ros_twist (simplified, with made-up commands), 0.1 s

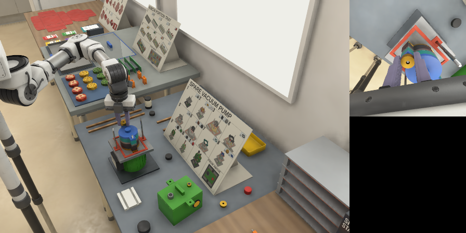R 565 -139 199, 0 0 -100, 83 -56 0, 24. Base. Camera 300 -1105 953, 37 71 -60, 88 -48 -3

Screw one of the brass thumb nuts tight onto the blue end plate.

twist: {linear: {x: 0.000, y: 0.000, z: 0.000}, angular: {x: 0.02, y: 0.01, z: -0.33}}
gripper: {position: 0.000}
cmd_vel: {linear: {x: 0.000, y: 0.000}, angular: {z: 0.00}}
